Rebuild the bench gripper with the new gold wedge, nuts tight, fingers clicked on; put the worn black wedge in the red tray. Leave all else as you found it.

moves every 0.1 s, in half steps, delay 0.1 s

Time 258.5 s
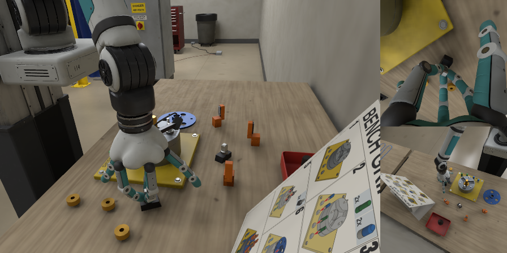C527 R473589347500600500488500401007t500488646i599468640m508510646r493509646l402468642e434446396

R499466502
R497468501i498501501
Ri496501502
hold
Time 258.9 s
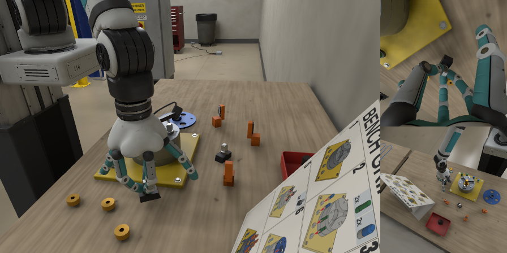C527 R473583347500600500488500401007t500488646i594470643m508510646r493509646l403469642e431443399

R500498500
hold
hold
R497458503502492501500
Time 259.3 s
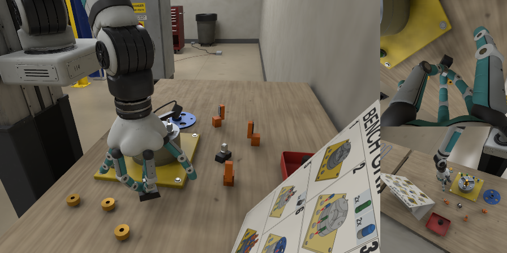C527 R473583347499600500488500401007t500488646i590471645m508510646r493509646l403469642e431443399

R498420506504484501500
R496400516506478502500
R494398528506476502500
R490406548506474502500
